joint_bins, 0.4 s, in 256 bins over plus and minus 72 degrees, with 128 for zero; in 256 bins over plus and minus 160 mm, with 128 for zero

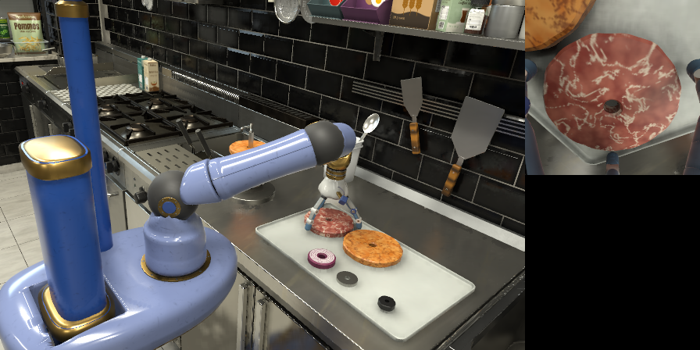R joints 39 65 65 88 -62 69 -82, 586 -9 24, 0 0 -100, -49 87 0, 142, tips 0 -92 140, 79 46 141, -79 46 141. Torso joints 591. Base. Camera -312 -729 673, 59 69 -41, 78 -63 6

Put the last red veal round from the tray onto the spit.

128 128 128 128 128 128 128 255 128 128 128 128 128 128 128 128 128 128 128 128 128
